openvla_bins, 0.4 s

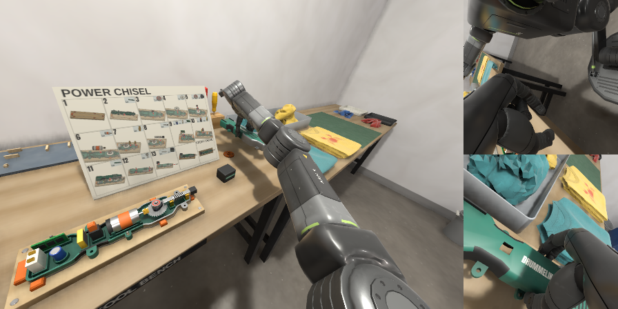R 57 -106 770, -13 82 55, 78 -26 57, 48, tips 15 16 124, 24 79 125, 6 79 125, -10 42 56, -21 42 51. L -358 269 44, -15 58 80, -98 0 -19, 14, tips 15 -27 124, 16 -67 126, 6 -44 75, -10 -40 66, -21 -39 60. Base. Head -43 26. Camera 400, 13 -82 -55

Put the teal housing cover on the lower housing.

131 130 122 129 119 122 90 128 128 128 128 128 128 128 128 128 128 128 128 128 128 128 128 128 128 128 128 128 36 128 128 128 128 128 128 128 128 128 128 128 128 128 128 128 128 128 128 128 128
